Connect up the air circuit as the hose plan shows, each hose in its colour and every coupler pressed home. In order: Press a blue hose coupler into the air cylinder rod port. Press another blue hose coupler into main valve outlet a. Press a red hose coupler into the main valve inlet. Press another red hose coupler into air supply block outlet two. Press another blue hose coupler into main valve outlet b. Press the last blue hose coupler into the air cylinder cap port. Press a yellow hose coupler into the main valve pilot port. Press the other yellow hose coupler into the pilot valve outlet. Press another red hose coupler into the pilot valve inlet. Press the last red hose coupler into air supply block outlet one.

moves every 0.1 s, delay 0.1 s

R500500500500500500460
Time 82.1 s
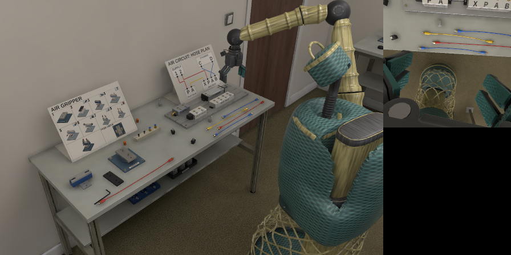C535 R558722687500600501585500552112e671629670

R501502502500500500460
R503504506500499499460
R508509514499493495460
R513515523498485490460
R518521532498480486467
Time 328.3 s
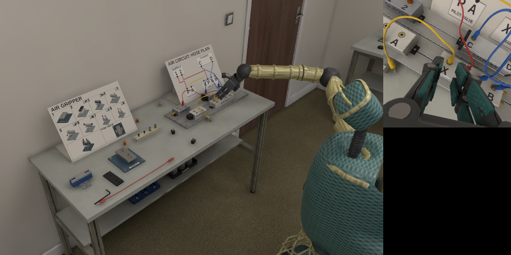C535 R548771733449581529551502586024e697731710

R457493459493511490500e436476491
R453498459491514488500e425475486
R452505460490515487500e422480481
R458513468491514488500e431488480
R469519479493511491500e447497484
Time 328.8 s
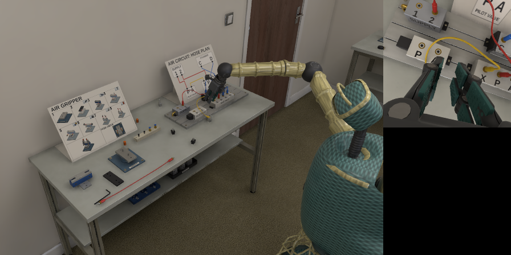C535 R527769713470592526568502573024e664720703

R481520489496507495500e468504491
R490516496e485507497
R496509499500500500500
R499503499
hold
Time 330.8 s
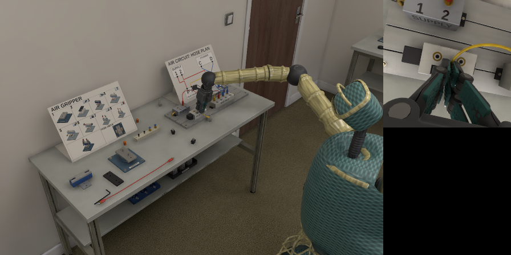C535 R516783709481596522576500565003e647723699

hold
hold
R501497499
R503493501
R512485508e512498504
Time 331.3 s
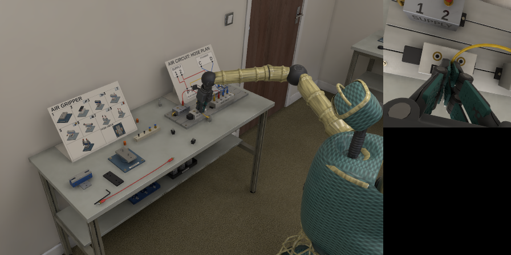C535 R516782709481596522576500565003e647723699

R523479515499501499500e522498507
R534478521498501499500
R540480523497501498500
R545485521496502497500e537498509
R547489516496503496500e538503509
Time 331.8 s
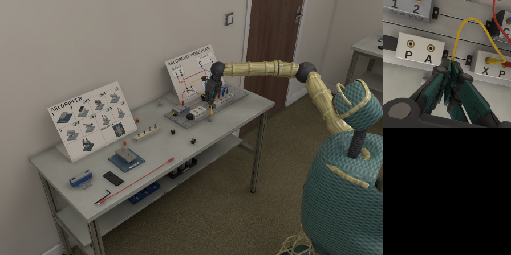C535 R532772719482597519577501564003e660721702

R549499505495503496500
R547508494495503495500
R538518485495503495500
R526525482e520511505
R514523487498501498500e512511504
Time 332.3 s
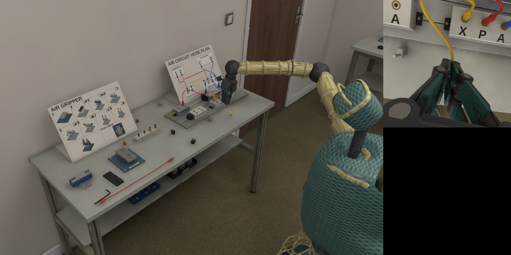C535 R555776718490599512580501560003e680723707

R506515494499501499529e504506502
R501507498e500503501
hold
R500500499
R500498499
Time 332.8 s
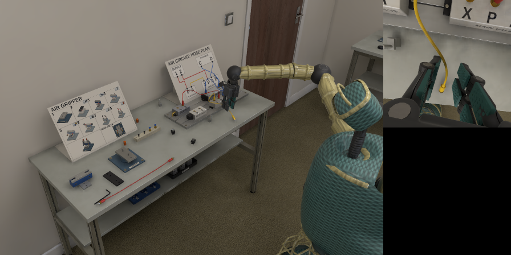C535 R558782716491599511581501559032e683726708

R500493498
R501487498
R502478497
R502472497
R502471496e500492498
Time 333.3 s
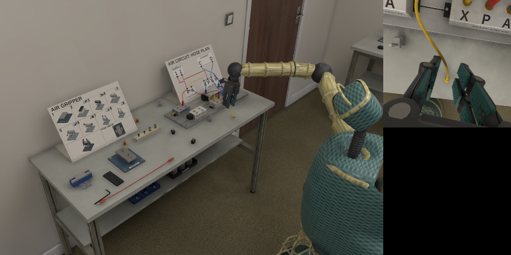C535 R559775715491599511580501559032e684724707

R501476497
R501487499
hold
hold
hold
